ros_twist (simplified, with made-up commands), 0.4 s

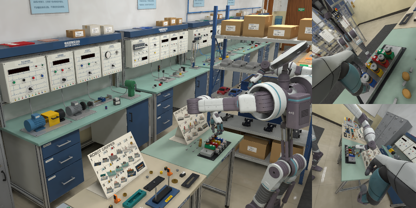R 598 -401 384, 0 0 -100, 17 99 0, 22, tips 24 29 133, 25 88 135, 9 54 92. L 556 64 114, 0 -1 -100, 100 -1 0, 38, tips 21 -29 153, 34 -87 154, 9 -87 154. Base. Camera -1105 1653 1169, 81 -49 -34, -52 -86 0

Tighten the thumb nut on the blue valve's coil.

right_twist: {linear: {x: 0.000, y: 0.000, z: 0.000}, angular: {x: 0.00, y: 0.00, z: 0.00}}
right_gripper: {position: 0.022}
right_thumb: {thumb_x: 0.000, thumb_y: 0.000, thumb_z: 0.000}
right_index: {index_x: 0.000, index_y: 0.000, index_z: 0.000}
right_middle: {middle_x: 0.000, middle_y: 0.000, middle_z: 0.000}
left_twist: {linear: {x: 0.000, y: 0.012, z: 0.016}, angular: {x: 0.02, y: -0.01, z: 0.55}}
left_gripper: {position: 0.040}
left_thumb: {thumb_x: 0.000, thumb_y: 0.000, thumb_z: 0.000}
left_index: {index_x: 0.002, index_y: -0.002, index_z: 0.000}
left_middle: {middle_x: 0.000, middle_y: -0.002, middle_z: 0.000}
cmd_vel: {linear: {x: 0.000, y: 0.000}, angular: {z: 0.000}}
